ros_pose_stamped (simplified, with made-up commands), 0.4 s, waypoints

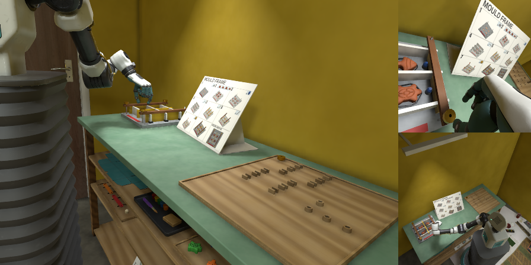R 511 -403 912, -1 0 -100, -39 -92 0, 21, tips 15 22 124, 15 72 125, 7 43 74, -10 41 66, -21 39 59. Base. Camera -805 -347 1126, 93 -25 -27, -24 -97 5
pose: {position: {x: 0.5107, y: -0.4031, z: 0.9123}, orientation: {x: 0.980, y: -0.197, z: -0.003, w: 0.001}}
gripper: {position: 0.0212}
thumb: {thumb_x: 0.0154, thumb_y: 0.0216, thumb_z: 0.1239}
index: {index_x: 0.0150, index_y: 0.0723, index_z: 0.1251}
middle: {middle_x: 0.0066, middle_y: 0.0434, middle_z: 0.0742}
ring: {ring_x: -0.0096, ring_y: 0.0405, ring_z: 0.0658}
little: {little_x: -0.0212, little_y: 0.0388, little_z: 0.0593}
base: {forward: 0.0000, left: 0.0000, turn_left: 0.000}

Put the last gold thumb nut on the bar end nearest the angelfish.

pose: {position: {x: 0.5088, y: -0.4044, z: 0.9129}, orientation: {x: 0.980, y: -0.197, z: -0.002, w: 0.000}}
gripper: {position: 0.0215}
thumb: {thumb_x: 0.0153, thumb_y: 0.0217, thumb_z: 0.1239}
index: {index_x: 0.0150, index_y: 0.0721, index_z: 0.1251}
middle: {middle_x: 0.0065, middle_y: 0.0433, middle_z: 0.0738}
ring: {ring_x: -0.0096, ring_y: 0.0405, ring_z: 0.0660}
little: {little_x: -0.0209, little_y: 0.0388, little_z: 0.0589}
base: {forward: -0.0412, left: -0.0269, turn_left: -0.036}
